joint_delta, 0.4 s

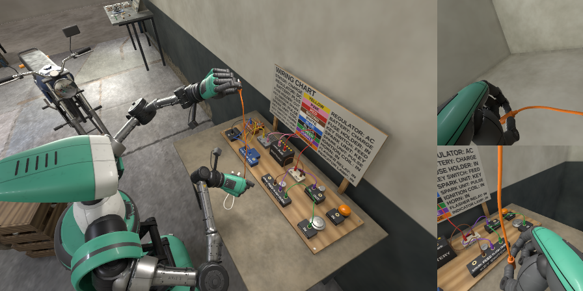R joints 74 32 -59 116 19 -106 129, 582 -86 200, 59 34 -73, 50 -87 0, 4, tips 17 33 105, 18 59 107, 7 44 69, -9 40 61, -21 40 55. L joints 116 32 -69 90 17 -13 36, 596 -49 620, 91 -42 0, 27 58 -76, 0, tips 18 -36 105, 19 -57 107, 6 -45 63, -10 -43 56, -22 -42 51. Torso joints 209. Base. Camera 299 -555 984, 25 65 -72, 89 -44 -8

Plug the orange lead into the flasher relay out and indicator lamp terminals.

R500500500500500500500508t500495501i499508500m500499504r500500504l500500503 L500500501500500500500500t501486493i504517486m500500500r500501500l501500500 B500500500
